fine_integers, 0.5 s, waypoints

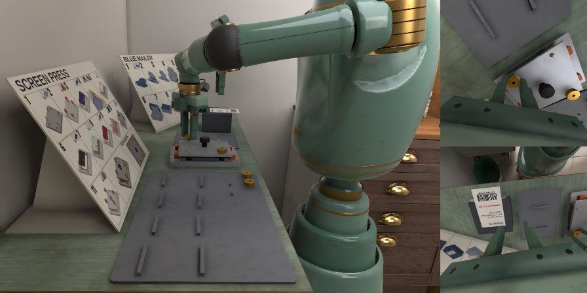R 361 -299 162, 0 0 -100, -13 99 0, 40. L 461 -75 60, 0 0 -100, -71 71 0, 26. Base. Camera 429 876 334, -6 -95 -31, -100 5 5
36065,-29893,16214,2114,-31312,26,4009,46081,-7502,6026,12016,-29000,34,2630,0,0,0

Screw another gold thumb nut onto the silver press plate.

36058,-29876,16223,2115,-31313,28,4009,46050,-7520,5667,11316,-29288,35,2360,8,-3,-4
